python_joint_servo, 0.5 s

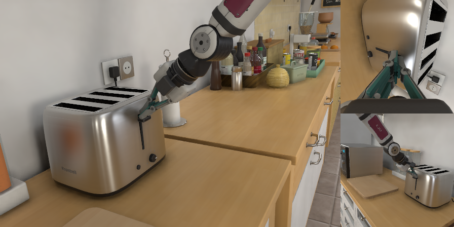R joints 64 25 15 113 3 -5 -101, 660 -491 194, 53 -53 -67, 47 -47 75, 0. Torso joints 447. Camera 750 226 414, -19 -93 -31, -97 23 -7
arm.servo_j([1.115, 0.432, 0.261, 1.973, 0.053, -0.088, -1.767])
arm.gripper.move(0.000)
torso.move(0.447)

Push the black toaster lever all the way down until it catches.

arm.servo_j([1.104, 0.489, 0.250, 2.000, 0.039, -0.170, -1.762])
